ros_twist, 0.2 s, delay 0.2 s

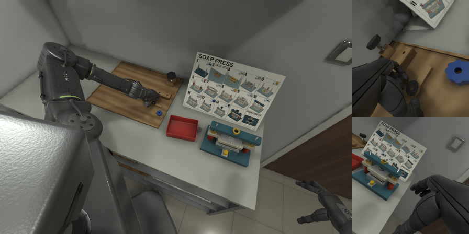R 542 -187 251, -10 26 -96, 72 68 12, 81, tips 13 -10 103, 18 89 104, 3 90 105, -11 90 102, -24 88 86. L 371 501 15, 0 0 -100, -94 -34 0, 24, tips 13 -14 90, 13 -65 91, 5 -36 61, -9 -34 54, -17 -32 48. Base. Camera 187 -57 753, 29 47 -83, 88 -47 4

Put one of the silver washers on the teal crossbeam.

right_twist: {linear: {x: 0.000, y: 0.000, z: 0.000}, angular: {x: 0.00, y: 0.00, z: 0.00}}
right_gripper: {position: 0.081}
right_thumb: {thumb_x: 0.000, thumb_y: 0.000, thumb_z: 0.000}
right_index: {index_x: 0.000, index_y: 0.000, index_z: 0.000}
right_middle: {middle_x: 0.000, middle_y: 0.000, middle_z: 0.000}
right_ring: {ring_x: 0.000, ring_y: 0.000, ring_z: 0.000}
right_little: {little_x: 0.000, little_y: 0.000, little_z: 0.000}
left_twist: {linear: {x: -0.001, y: -0.002, z: 0.042}, angular: {x: 0.00, y: 0.00, z: 0.00}}
left_gripper: {position: 0.024}
left_thumb: {thumb_x: 0.000, thumb_y: 0.000, thumb_z: 0.000}
left_index: {index_x: 0.000, index_y: 0.000, index_z: 0.000}
left_middle: {middle_x: 0.000, middle_y: 0.000, middle_z: 0.000}
left_ring: {ring_x: 0.000, ring_y: 0.000, ring_z: 0.000}
left_little: {little_x: -0.002, little_y: 0.000, little_z: 0.005}
cmd_vel: {linear: {x: 0.000, y: 0.000}, angular: {z: 0.00}}
